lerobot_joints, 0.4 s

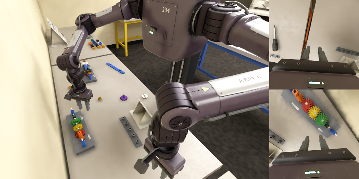R joints 69 38 -94 85 -71 -16 95, 479 -184 108, 0 -1 -100, 65 -76 1, 35. L joints 87 69 -102 105 -76 -5 126, 429 344 211, 0 0 -100, 0 -100 0, 28. Torso joints 876. Base. Camera 630 475 699, -49 -63 -60, -79 61 0
{"right_j1.pos": 68.5, "right_j2.pos": 38.0, "right_j3.pos": -93.9, "right_j4.pos": 85.3, "right_j5.pos": -71.1, "right_j6.pos": -15.8, "right_j7.pos": 94.6, "right_grip.pos": 32, "left_j1.pos": 87.0, "left_j2.pos": 69.2, "left_j3.pos": -101.9, "left_j4.pos": 105.4, "left_j5.pos": -75.7, "left_j6.pos": -5.1, "left_j7.pos": 125.5, "left_grip.pos": 25, "t1.pos": 876.5, "forward.pos": 0.0, "left.pos": 0.0, "turn_left.pos": 0.0}

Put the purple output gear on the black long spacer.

{"right_j1.pos": 64.2, "right_j2.pos": 48.4, "right_j3.pos": -95.1, "right_j4.pos": 103.5, "right_j5.pos": -69.5, "right_j6.pos": -22.2, "right_j7.pos": 112.0, "right_grip.pos": 32, "left_j1.pos": 87.1, "left_j2.pos": 69.1, "left_j3.pos": -101.9, "left_j4.pos": 105.4, "left_j5.pos": -75.8, "left_j6.pos": -5.0, "left_j7.pos": 125.5, "left_grip.pos": 25, "t1.pos": 875.9, "forward.pos": 0.0, "left.pos": -0.1, "turn_left.pos": 0.0}
